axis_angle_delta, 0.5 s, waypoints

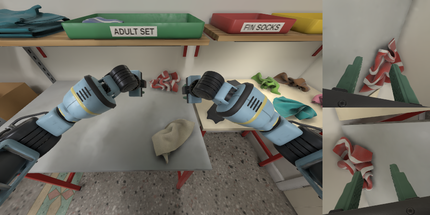R 672 -123 851, 73 14 -67, -67 -6 -74, 45. L 711 103 854, 73 -12 -67, 67 0 74, 45. Base. Head 0 46. Camera 230 0 1191, 70 0 -72, 0 -100 0

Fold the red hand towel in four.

right position: 1.8 0.6 -1.4; rotation: -0.79 0.07 0.61 16.3; gripper: 4.3
left position: 0.0 0.0 0.0; rotation: -0.36 -0.90 0.26 0.1
base: 0.0 0.0 0.0
head: 0.0 0.1
